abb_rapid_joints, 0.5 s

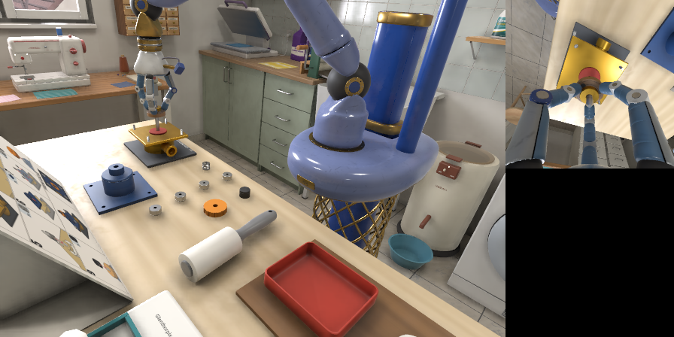R joints 40 33 -3 83 2 63 -36, 449 -348 137, 0 0 -100, 99 -12 0, 33, tips 0 -23 147, 22 12 147, -22 12 147. Torso joints 558. Base. Camera 801 448 410, -60 -64 -48, -75 65 6
MoveAbsJ [39.8,33.2,-2.9,83.2,1.8,63.4,-36.4], vmax, fine, tool0;
g_MoveTo 33.3;
Set_thumb [0.0,-23.2,146.7];
Set_index [22.1,12.3,147.0];
Set_middle [-22.2,12.4,147.2];
Set_torso [557.7];
Set_base [0.0,0.0,0.0];

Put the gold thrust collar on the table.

MoveAbsJ [39.8,34.1,-2.9,84.2,1.9,61.5,-36.4], vmax, fine, tool0;
g_MoveTo 18.6;
Set_thumb [0.0,-15.6,143.9];
Set_index [10.1,6.0,142.0];
Set_middle [-9.7,6.2,142.7];
Set_base [0.1,0.0,0.0];
